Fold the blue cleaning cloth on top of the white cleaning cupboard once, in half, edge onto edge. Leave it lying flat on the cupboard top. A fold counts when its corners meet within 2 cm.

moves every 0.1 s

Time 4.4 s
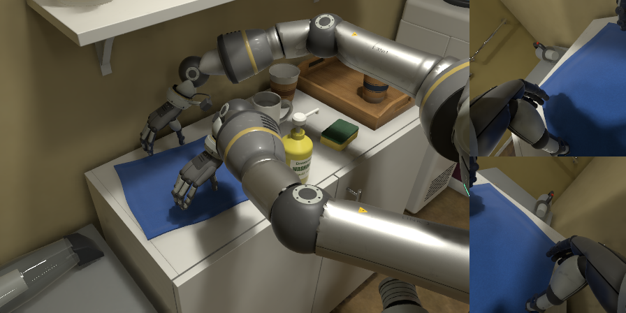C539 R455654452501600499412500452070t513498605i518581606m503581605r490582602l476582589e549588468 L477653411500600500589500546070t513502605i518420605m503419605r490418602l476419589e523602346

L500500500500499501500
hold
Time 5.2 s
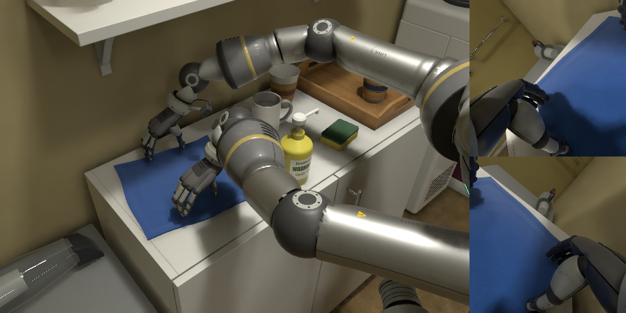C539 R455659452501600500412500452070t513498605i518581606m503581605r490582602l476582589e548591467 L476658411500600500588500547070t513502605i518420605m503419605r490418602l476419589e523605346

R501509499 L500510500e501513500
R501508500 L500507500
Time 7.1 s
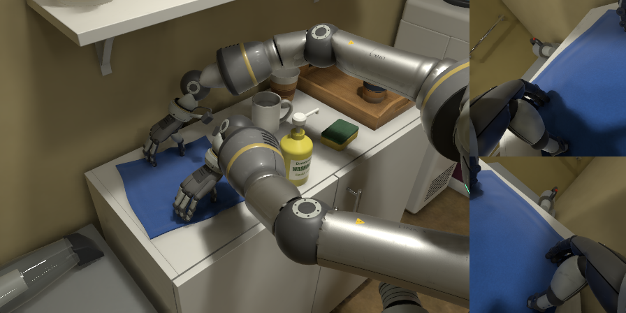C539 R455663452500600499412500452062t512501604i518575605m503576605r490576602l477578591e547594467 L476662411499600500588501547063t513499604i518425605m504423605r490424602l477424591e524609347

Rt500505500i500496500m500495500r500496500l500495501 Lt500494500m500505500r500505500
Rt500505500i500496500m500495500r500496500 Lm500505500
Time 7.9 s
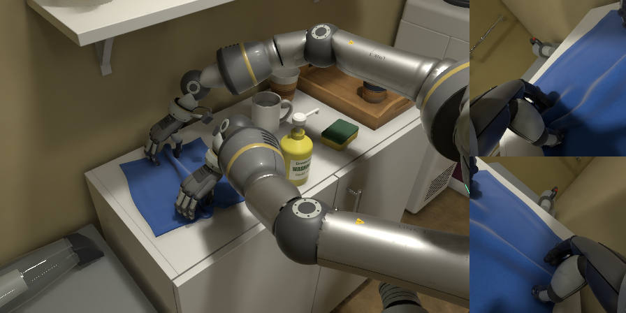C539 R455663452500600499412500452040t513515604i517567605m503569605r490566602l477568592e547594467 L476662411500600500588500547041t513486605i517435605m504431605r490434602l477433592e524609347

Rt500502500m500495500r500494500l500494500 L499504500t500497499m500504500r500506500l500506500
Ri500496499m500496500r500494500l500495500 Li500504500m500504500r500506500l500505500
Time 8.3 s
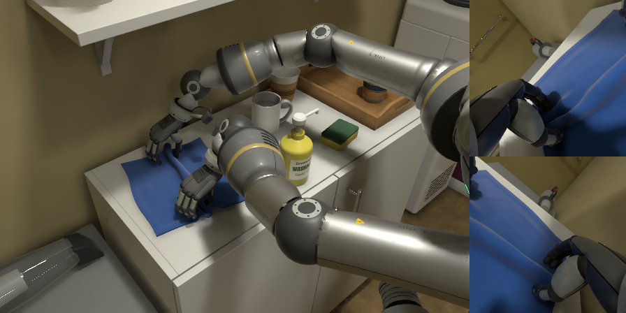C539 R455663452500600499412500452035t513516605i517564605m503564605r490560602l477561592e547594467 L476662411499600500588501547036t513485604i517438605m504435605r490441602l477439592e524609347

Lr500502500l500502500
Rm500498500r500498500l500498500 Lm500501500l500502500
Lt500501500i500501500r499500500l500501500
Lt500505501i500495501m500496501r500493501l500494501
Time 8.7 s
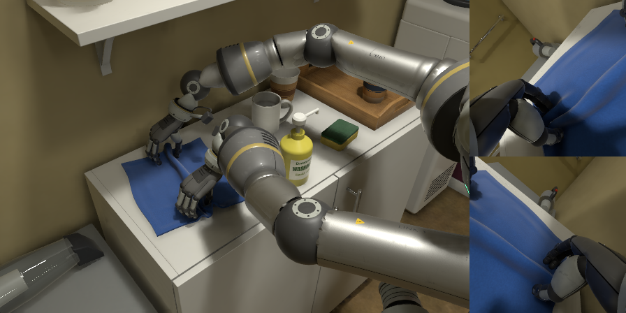C539 R455663452500600499412500452035t513516605i517563605m503563605r490558602l477559592e547594467 L476662411499600500588500547036t513485604i517438605m504435605r489441602l477440592e524609347

Ri500498500r500499500l500499500 Lt500511500i500487500m500490500r500487501l500487500
Lt500513500i500485500m500488500r500482500l500485499
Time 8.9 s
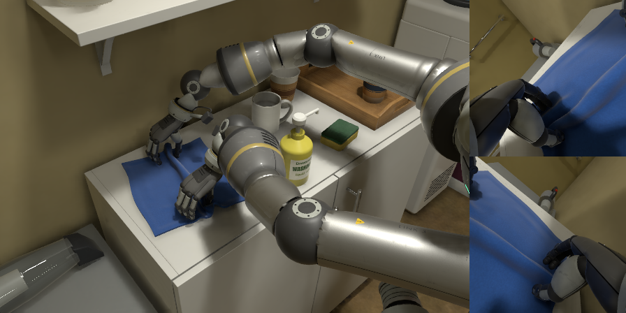C539 R455663452500600499412500452034t513516605i517563605m503563605r490557602l477559592e547594467 L476662411499600500588500547047t513490605i517431606m504430605r489433603l477431593e524609347

Lt500513499i500486499m500489500r500487499l500487498
Lt500510499i500490499m500492500
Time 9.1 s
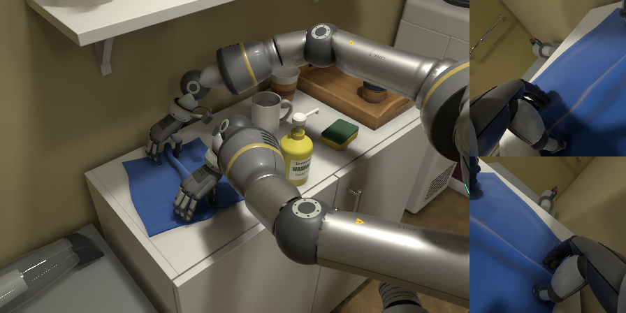C539 R455663452500600499412500452034t513516605i517562605m503562605r490557602l477559592e547594467 L476662411499600500588500547062t513497604i517423605m504424605r489424602l477422591e524609347

Rm500499501 Lt500507499m500494500
Lt500505500
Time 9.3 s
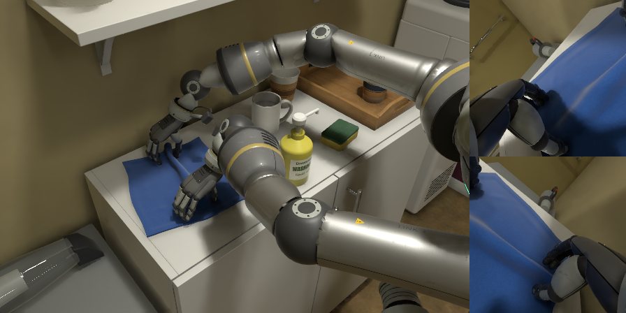C539 R455663452500600499412500452034t513516605i517562605m503562605r490557602l477559592e547594467 L476662411499600500588501547069t512501604i517420605m504421604r489423602l477422591e524609347

Rr500499500l500499500
Ri500499500m500499500 Lt500501500i501500500m499499501
Rt500501500 Lt500495501i500503501m500501501r500502500l500501500
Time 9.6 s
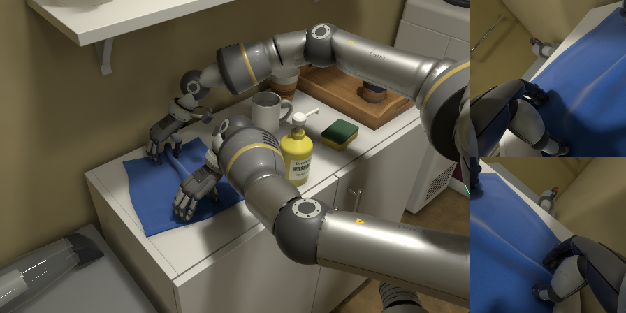C539 R455663452500600499412500452033t513516605i517562605m503562605r490556602l477558592e547594467 L476662411499600500588501547070t512502604i518419605m503420605r489423602l477422591e524609347

Lt500490501i500506501m500503501r500504500l500503501
Lt501485501i500509501m500504500r500504500
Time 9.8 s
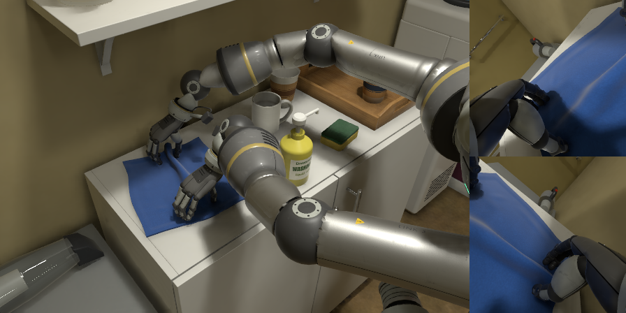C539 R455663452500600499412500452033t513516605i517562605m503561605r490556602l477558592e547594467 L476662411499600500588501547064t512498605i518423605m503421605r489425602l477426592e524609347

Ri500499500 Lm500504500
Lm500504500r500502500l499500500
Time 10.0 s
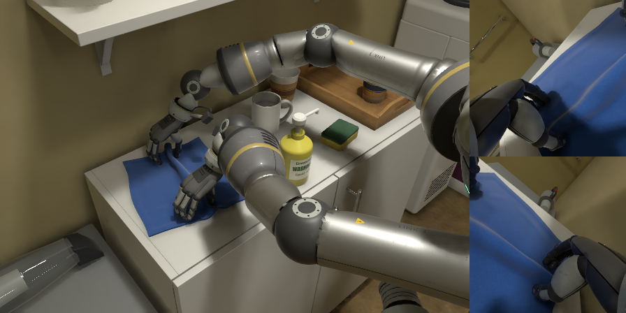C539 R455663452500600499412500452033t513516605i517562605m503561605r490556602l477558592e547594467 L476662411499600500588500547054t513492605i518427606m504423605r489427602l477427592e524609347

Rr500499500l500499500 Lt500495500i500503500m500504501r500504500l499502499
Lt500498500r500504500
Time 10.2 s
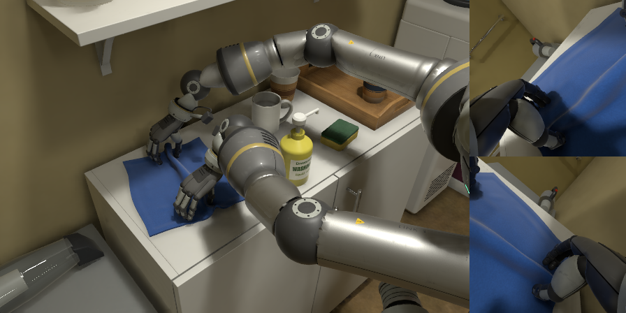C539 R455663452500600499412500452033t513516605i517561605m503561605r490556602l477557592e547594467 L476662411499600500588500547052t513491605i518427606m504425605r489429602l477429592e524609347

Lm500503500r500504500l500502499
Rt500502500 Lt500499500l500501500
Rt500506499i500497499m500498499 Lt500495500i500504500m500503500
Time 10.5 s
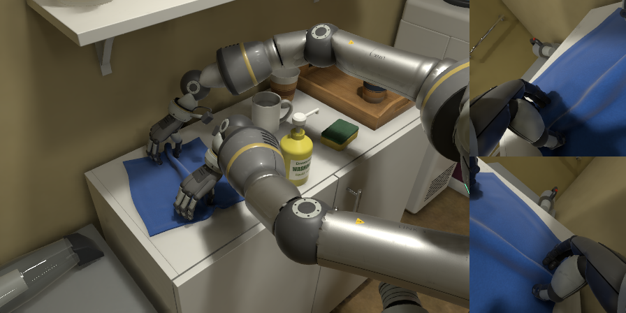C539 R455663452500600499412500452033t513516605i517561605m503561605r490555602l477557592e547594467 L476662411499600500588500547051t513491605i518428606m504427605r489431602l477430592e524609347

Rt500510498i500494499m500497499 L500504500t501491499i500506500m500503500r500501500l500501500
Rt501512498i500494499m500496500 Lt501490499m500503500r500501500l500501500
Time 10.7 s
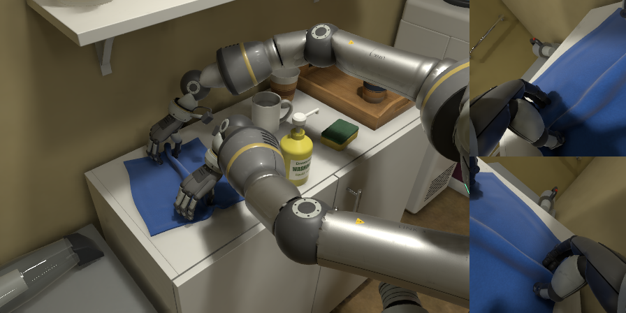C539 R455663452500600499412500452026t513520604i517559605m504560604r490555602l477557592e547594467 L476662411499600500588500547048t513489605i518430606m504428605r490432602l477430592e524609347

Ri500495499m500497500r500499500l500499500 Lt501490499i500507500m500505500r500503500l500503500
Rt500506499i500496500m500497500r500498500l500498500 Lt500491499i500507499m500506500r500505500l500505500
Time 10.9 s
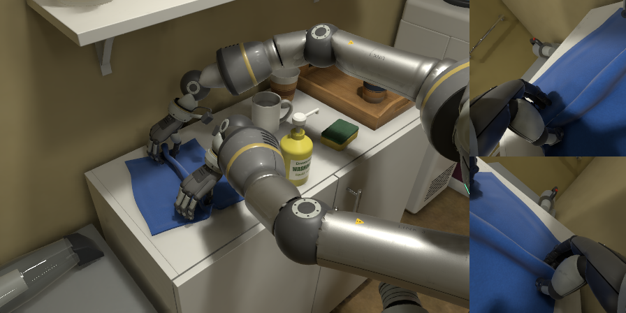C539 R455663452500600499412500452017t514527603i517556604m504557605r490555602l477557592e547594467 L476662411499600500588500547039t513483604i518433606m504430605r490433602l477431592e524609347

Rt500504499i500496500m500497500r500497500l500497500 Lt500492499i500508499m500507500r500506500l500506500
Rt500503499i500496500 Lt500493499i500507499m500506500r500506500l500506500
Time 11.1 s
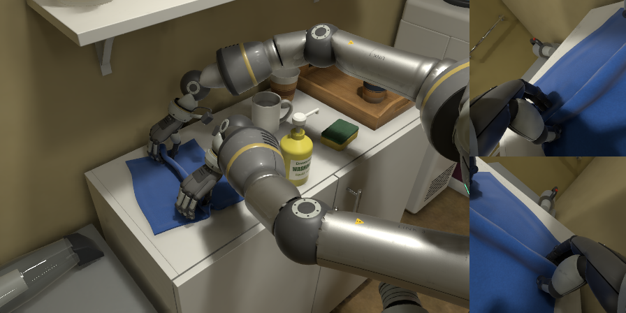C539 R455663452500600499412500452013t513529602i517554604m504556604r490553602l477555592e547594467 L476662411499600500588501547031t513479604i518437605m504434605r490437602l477435592e524609347

R499502500t500503499m500497500r500497500l500497500 L500503500t500494499i500506500m500506500r500506500l500505500
Rt500503500i500497500 Lt500495499i500505500m500505500r500505500l500505500
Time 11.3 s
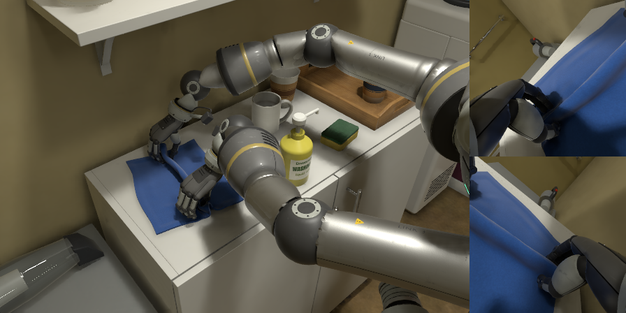C539 R455663452500600499412500452011t514530602i517553604m504555604r490552602l477554592e547594467 L476662411499600500588501547025t513476603i518440605m504437605r490439602l477438592e524609347

Rt500503500i500497499m500498500r500498500l500498500 Lt500496499i500505500m500504500r500504500l500504500
Rt500503500m500498500r500498500l500498500 Lt500496499i500505499m500504500r500504500l500504500
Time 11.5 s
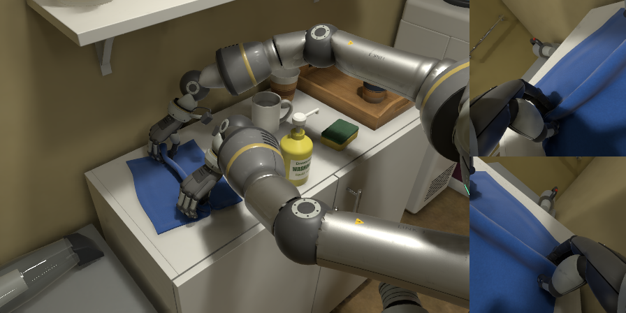C539 R455663452500600499412500452008t514531602i517551604m504553604r490550602l476552592e547594467 L476662411499600500588501547019t513473603i518443605m504440605r490443602l477442592e524609347

Rt500504499i500497499m500498500r500498500l500498500 Lt500496499i500505499m500504500r500504500l500503500
Ri500497500m500498500 Lt500496499l500503500
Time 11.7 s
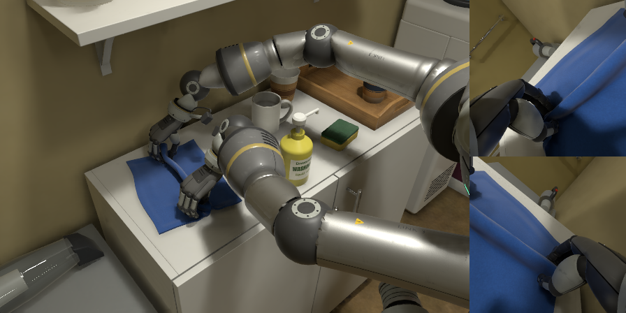C539 R455663452500600499412500452007t514532602i517551604m504552604r490549602l476551592e547594467 L476662411499600500588501547015t513471602i518445604m504443604r490446602l477444592e524609347

Rr500499500l500499500 L500502500m500502500r500502500
Rt500504499r500499500l500499500 Lt500496500i500504500m500502500r500502500l500502500
Ri500496499m500498500r500498500l501498500
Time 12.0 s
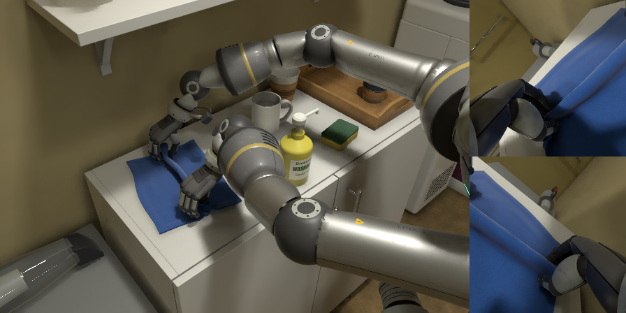C539 R455663452500600499412500452005t513532602i517550605m504551604r490548602l477549592e547594467 L476662411499600500588501547013t514471603i518446605m504444605r490448602l477446592e524609347

Lt500496499m500502500r500502500l500502500
Rt500505499 Lt500494499i500505499m500503500r500502500l500502500
Ri500496499m500498500l500499500 L500502500t500494498i500506498r500502500l500502500
Rr500499500 Lm500503499l500502500
Ri500495499l500499500 Lm500503499r500502500
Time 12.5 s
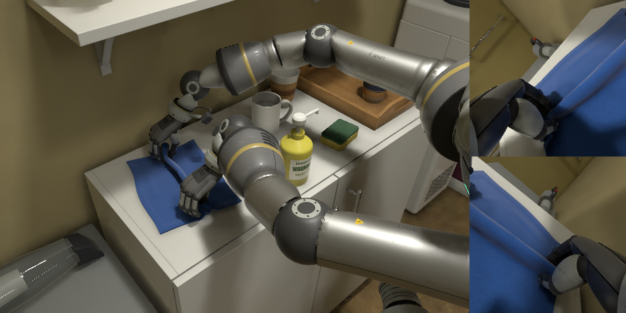C539 R455663452500600499412500452004t514533603i518550605m504550605r490547602l477548592e547594467 L476662411499600500588501547011t514470603i518447605m504446605r490450602l477448592e524609347

Rt500506498m500498499r500499500l500499500
Rr500499500l500499500
Ri500495498m500498499l500499500
hold
Rt501512495i499492497m500497499 Lt501488496i499509498m500504499
Rt502517492i499489496m500495498 Lt501483493i499511496m500505498
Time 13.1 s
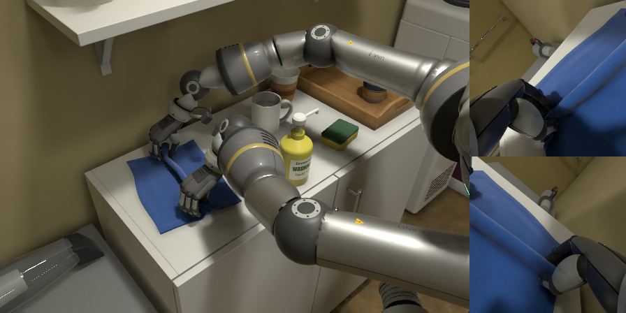C539 R455663452500600499412500452003t513533603i518549605m504548604r490545602l477546592e547594467 L476662411499600500588500547010t514470603i518447605m504447604r490451602l477449592e524609347

Rt502518492 Lt501483493i499512496m500505498
Lt501484493m500505498l500501500
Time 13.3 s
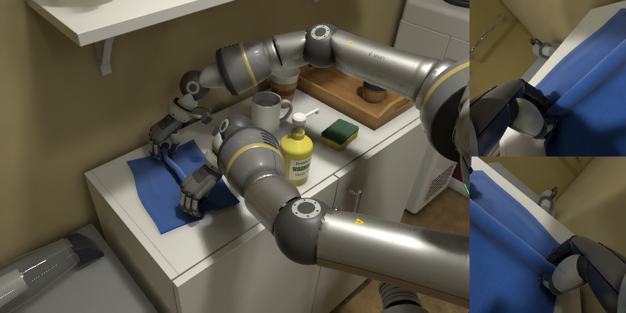C539 R455663452500600499412500452002t513534602i518549605m503547604r490545602l477546592e547594467 L476662411499600500588500547006t515466602i517448605m504447604r490451602l477449592e524609347

Ri499488496r500499500
Rl500499500 Li500512496m500505499
Lr500501500
R500501501t502518492i500487495m500495498r500499500 L500501500t500486494m500506498l500501500
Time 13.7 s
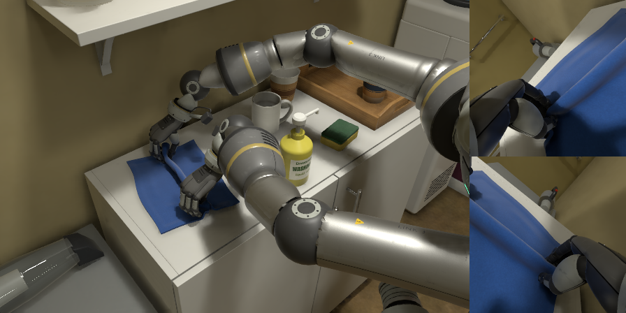C539 R455663452500600499412500452002t513534603i517549605m503547604r490544602l477546592e547594467 L476662411499600500588501547005t515465602i518448605m503448605r490452602l477450592e524609347

R500499501 L500498501i499513496
R500496501 L501495501r500501500
